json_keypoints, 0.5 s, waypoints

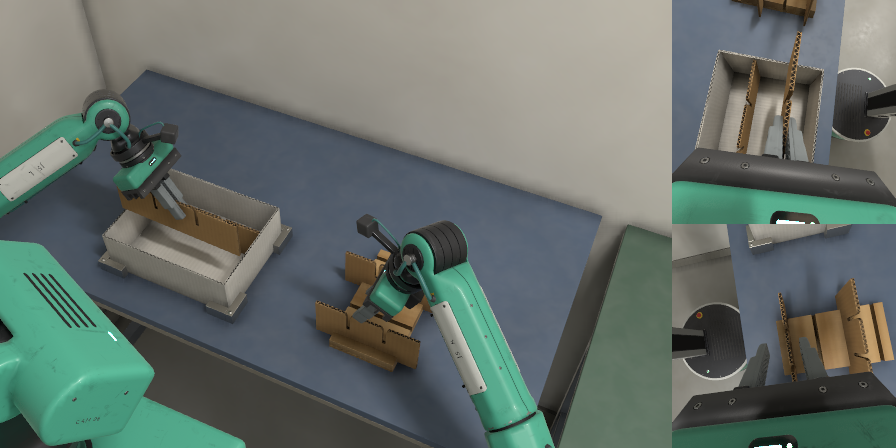R 560 -121 991, 1 46 -89, 100 -3 -1, 40. L 598 251 1009, -1 -52 -86, -100 3 -1, 5. Base. Camera -119 -377 2013, 60 27 -75, 41 -91 0
{"right": {"points": [559.5, -175.8, 1097.9, 530.2, -120.2, 991.4, 590.1, -121.8, 991.0]}, "left": {"points": [598.8, 313.4, 1111.2, 585.5, 251.5, 1008.5, 610.4, 250.9, 1008.7]}, "base": [0.0, 0.0, 0.000]}

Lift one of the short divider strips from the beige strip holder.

{"right": {"points": [559.5, -175.7, 1097.9, 530.3, -120.1, 991.4, 590.1, -121.7, 990.9]}, "left": {"points": [598.7, 312.0, 1094.5, 588.4, 249.2, 992.3, 608.4, 248.9, 992.5]}, "base": [-0.1, 0.0, 0.000]}
